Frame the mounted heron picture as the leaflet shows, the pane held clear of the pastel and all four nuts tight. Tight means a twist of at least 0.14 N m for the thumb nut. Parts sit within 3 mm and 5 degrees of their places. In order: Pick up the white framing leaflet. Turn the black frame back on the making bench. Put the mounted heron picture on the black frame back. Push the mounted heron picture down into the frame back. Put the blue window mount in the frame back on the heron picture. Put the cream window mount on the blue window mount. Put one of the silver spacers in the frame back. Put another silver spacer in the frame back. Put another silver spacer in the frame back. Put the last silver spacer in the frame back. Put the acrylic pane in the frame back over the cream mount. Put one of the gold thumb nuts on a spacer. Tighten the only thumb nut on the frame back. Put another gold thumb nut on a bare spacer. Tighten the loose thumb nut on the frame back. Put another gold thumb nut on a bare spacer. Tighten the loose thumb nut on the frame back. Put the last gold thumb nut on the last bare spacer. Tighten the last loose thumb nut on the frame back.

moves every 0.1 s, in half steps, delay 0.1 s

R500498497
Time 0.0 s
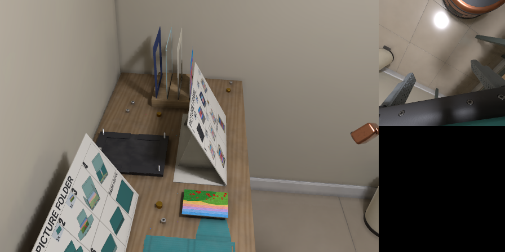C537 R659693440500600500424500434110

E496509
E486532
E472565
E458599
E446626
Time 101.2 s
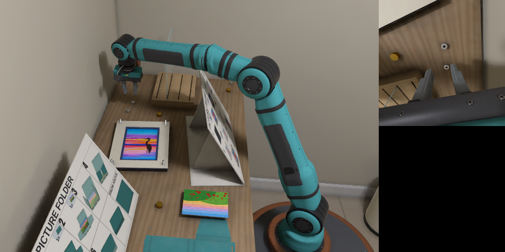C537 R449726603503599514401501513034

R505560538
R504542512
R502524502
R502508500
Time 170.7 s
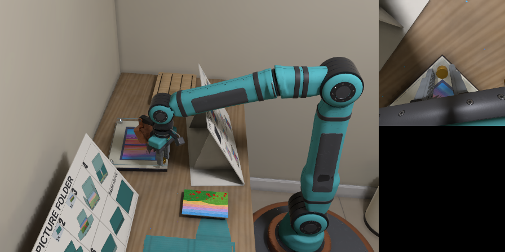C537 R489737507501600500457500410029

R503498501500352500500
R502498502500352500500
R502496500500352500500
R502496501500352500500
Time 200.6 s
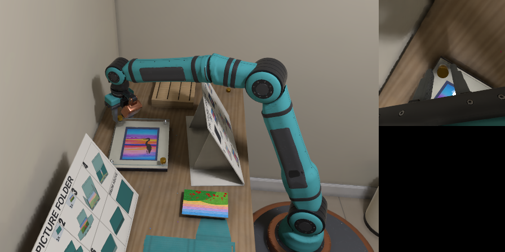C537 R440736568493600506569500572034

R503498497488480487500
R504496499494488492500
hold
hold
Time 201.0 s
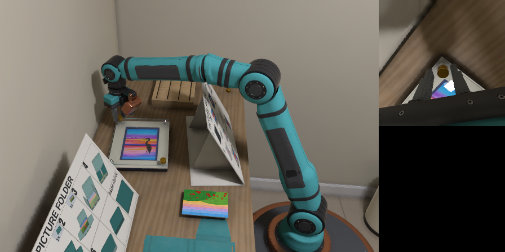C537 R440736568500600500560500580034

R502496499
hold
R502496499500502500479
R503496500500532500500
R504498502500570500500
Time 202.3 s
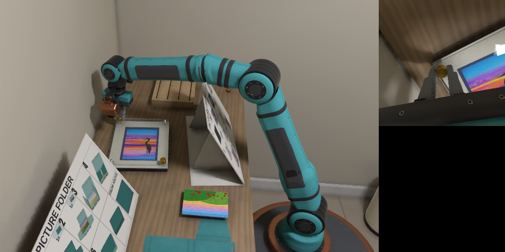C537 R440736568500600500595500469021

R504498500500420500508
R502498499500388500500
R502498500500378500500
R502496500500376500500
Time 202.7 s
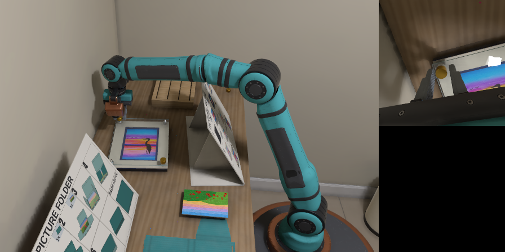C537 R441736568500600500600500507029

R502496500500374500500
R502494501500380500495
R503496499500438500500
R503496500500516500489
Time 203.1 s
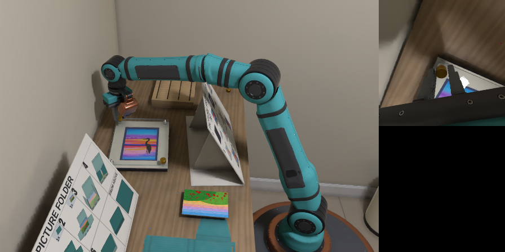C537 R440736568500600500573500569024

R503496500500580500500
R503496500500612500500
R503496500500622500500
R503496499500624500491
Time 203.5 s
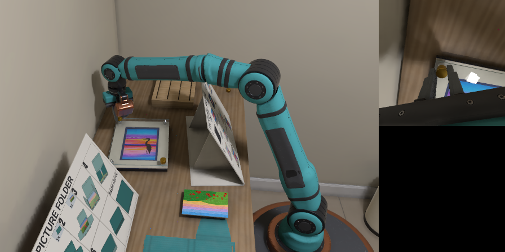C537 R440736568500600500593500536021

R502496499500624500500
R502496498500620500508
R502496500500562500500
R502496500500486500515
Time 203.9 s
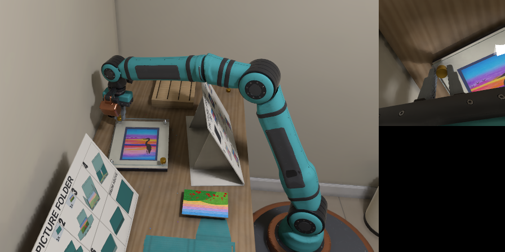C537 R440736568500600500595500469021

R502496499501420502508
R502498499500388500500
R504498499500378500500
R502498500500376500500
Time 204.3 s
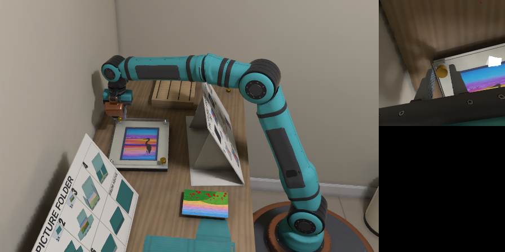C537 R440736568500600500600500507030

R502498498500376500500
R503496499500380500495
R503496499500438500500
R503496500500514500489
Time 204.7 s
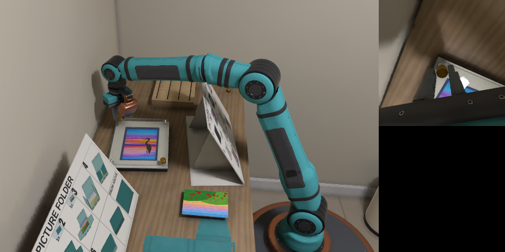C537 R440736568500600500573500568025

R503496500500580500500
R503496500500612500500
R503496500500622500500
R502496501500624500492
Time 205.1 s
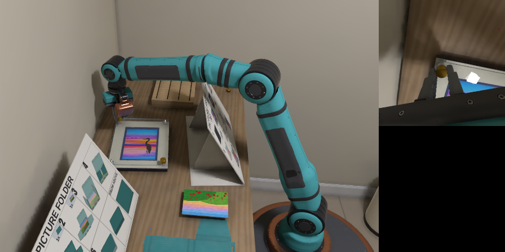C537 R440736568500600500593500536021

R502496501500626500500
R502496500500624500500
R502496502500594500500
R502496501500554500500
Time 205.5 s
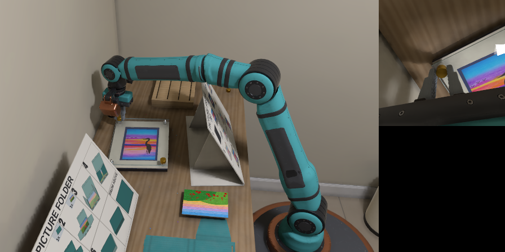C537 R440736568500600500595500468021

R503496501500522500500
hold
hold
hold
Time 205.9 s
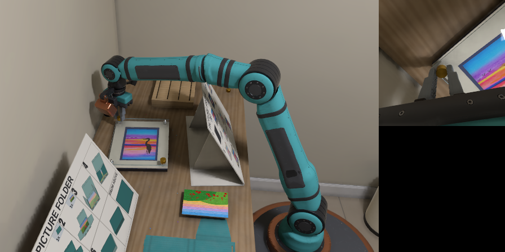C537 R440736568500600500588500453021

R504496500500460500515
R504496500500420500508
R504496500500388500500
R502498499500378500500
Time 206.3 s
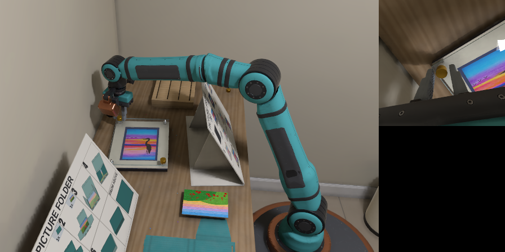C537 R441736568500600500597500476029

R502498500500376500500
R502498500500376500500
R502496500500376500500
R502496501500388500495
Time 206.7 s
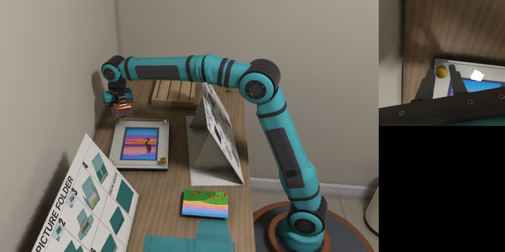C537 R441736568500600499590500544029

R502496501500454500500
R503496500500528500490
R503496500500588500500
R503498500500614500500
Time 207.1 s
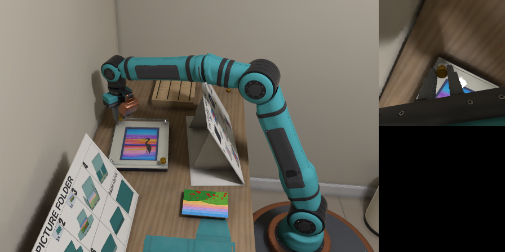C537 R440736568500600499578500562021

R503498499500624500500
R503498499500626500491
R502496499500626500500
R502498498500612500508
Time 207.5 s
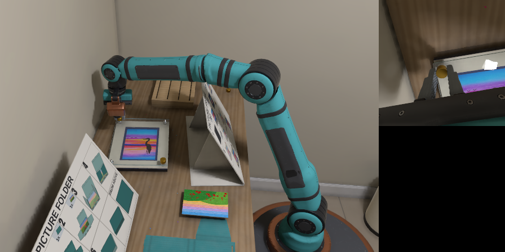C537 R440736568500600499600500498021

R502498500500546500500
R502498499500470500515
R502498499500412500508
R502496499500386500500
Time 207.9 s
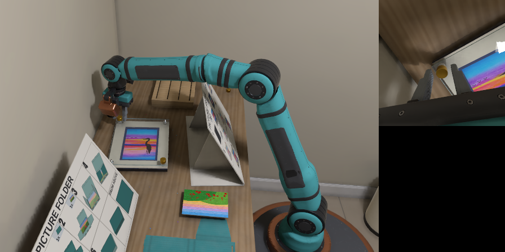C537 R440736568500600500597500477036

R502496500500378500500
R502496500500376500500
R502496498500374500500
R503496499500388500495
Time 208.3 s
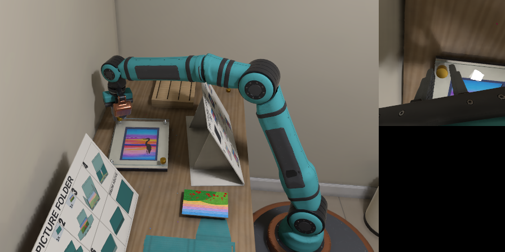C537 R440736568500600500590500544029

R503496499500452500500
R503496500500530500489
R503496500500588500500
R503496500500616500500
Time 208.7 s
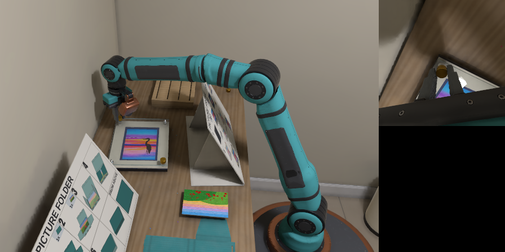C537 R440736568500600500579500562021

R503496499500624500500
R502496501500624500492
R502496500500624500500
R502496500500612500508
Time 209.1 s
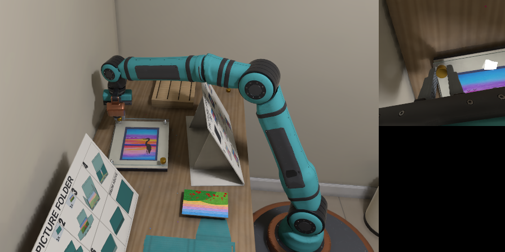C537 R440736568500600499600500498021

R502496500500548500500
R502496501501472502514
R503496501501412502508
R504498499501384502500
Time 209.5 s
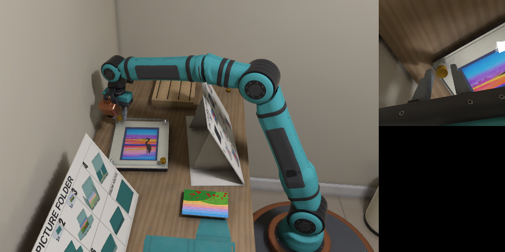C537 R440736568500600500597500477035

R504498499500376500500
R502498498500374500500
R502498498500376500500
R503496499500388500495
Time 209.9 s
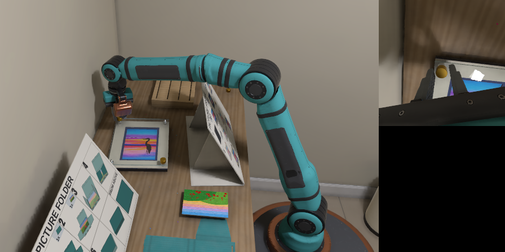C537 R440736568500600499590501544029

R503496499500454500500
R503496500501530498489
R503498500501588499500
R503498500500614500500
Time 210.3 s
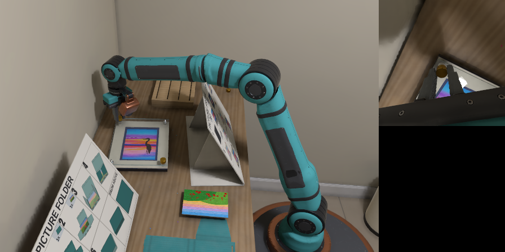C537 R440736568500600499579500562021

R503498499500622500500
R503498499500626500491
R502496500500626500500
R504496500500620500500
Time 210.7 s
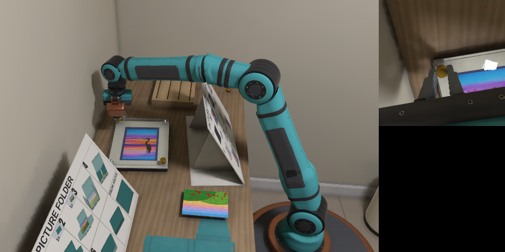C537 R440736568500600500600500498021

R504496500500586500500
hold
hold
hold
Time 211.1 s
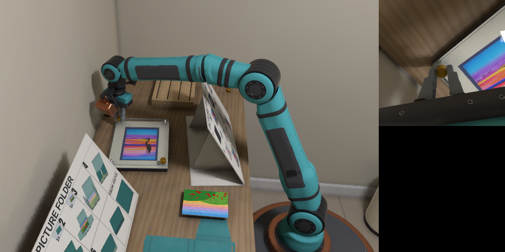C537 R440736568500600500589500454021

hold
R504496500500500500500
hold
R502496499
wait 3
R503496501500460500514
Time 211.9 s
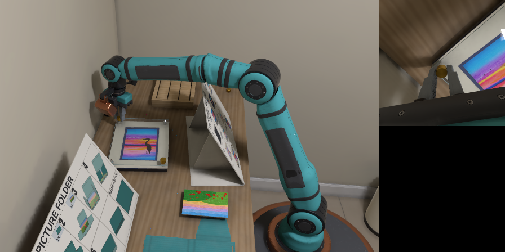C537 R440736568500600500588500453021

R504496500500422500508
R504498500500390500500
R504498501500378500500
R502498502500376500500
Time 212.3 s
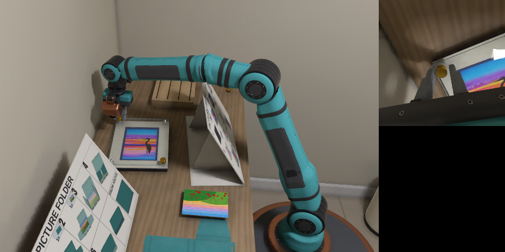C537 R440736568500600500600500493029

R502496500500376500500
R502496500500376500500
R502496501500388500495
R503498499500452500500
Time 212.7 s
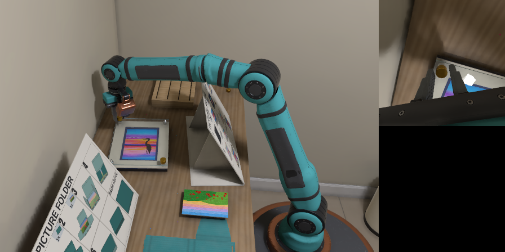C537 R440736568500600500581500559029

R503498500500528500489
R503498500500588500500
R503498500500616500500
R503498499500624500500
